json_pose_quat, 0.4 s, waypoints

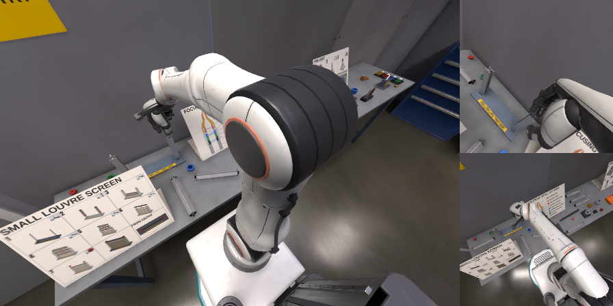R 592 59 268, 0 -1 -100, 97 22 0, 30, tips 21 41 176, 34 92 178, 9 92 178, -14 57 93, -31 55 85. Base. Head -34 52. Camera 3 115 778, 51 -34 -79, -56 -83 0
{"arm": {"position": [0.592, 0.059, 0.268], "rotation": [0.003, 0.623, 0.782, -0.001], "gripper": 0.030, "thumb": [0.021, 0.041, 0.176], "index": [0.034, 0.092, 0.178], "middle": [0.009, 0.092, 0.178], "ring": [-0.014, 0.057, 0.093], "little": [-0.031, 0.055, 0.085]}, "base": [0.000, 0.000, 0.000], "head": [-0.592, 0.907]}

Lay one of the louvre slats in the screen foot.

{"arm": {"position": [0.549, 0.065, 0.262], "rotation": [0.000, 0.511, 0.860, -0.002], "thumb": [0.021, 0.042, 0.176], "little": [-0.030, 0.056, 0.084]}}
